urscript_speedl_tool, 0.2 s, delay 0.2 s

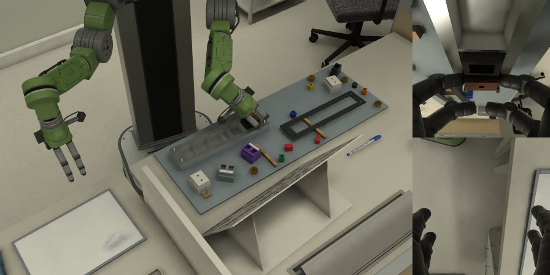R -421 1037 868, 0 100 0, 60 0 -80, 126, tips 18 -74 147, 18 74 147, -18 74 147, -18 -74 147. L 145 1069 1063, 51 81 30, -51 1 86, 37, tips 19 27 132, 18 -27 132, -18 -13 128, -18 13 127. Base. Camera 1129, -1 74 67, 100 2 0

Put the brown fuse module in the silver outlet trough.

speedl(in_tool([0.000, 0.000, 0.000, 0.00, 0.00, 0.00]), a=5) # right
rq_move(0) # right
set_thumb([0.000, 0.000, 0.000]) # right
set_index([0.000, 0.000, 0.000]) # right
set_middle([0.000, 0.000, 0.000]) # right
set_ring([0.000, 0.000, 0.000]) # right
speedl(in_tool([0.007, 0.001, 0.008, 0.00, 0.00, 0.00]), a=5) # left
rq_move(209) # left
set_thumb([0.000, 0.000, 0.000]) # left
set_index([0.000, -0.005, 0.004]) # left
set_middle([0.000, 0.000, 0.000]) # left
set_ring([0.000, 0.008, 0.001]) # left
set_base([0.000, 0.000, 0.00])
